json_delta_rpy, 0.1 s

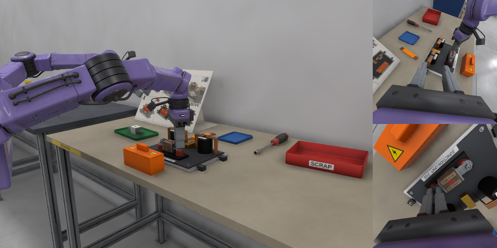R 619 -68 63, 0 0 -100, 24 97 0, 9. L 598 194 206, 44 -69 -58, -84 -54 1, 40. Base. Camera 187 -936 381, 45 86 -25, 88 -47 -2

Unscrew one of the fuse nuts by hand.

{"right": {"position": {"x": 0.3, "y": 0.4, "z": 0.2}, "rotation": {"roll": 0.0, "pitch": 0.0, "yaw": 12.3}, "grip": 0.00}}
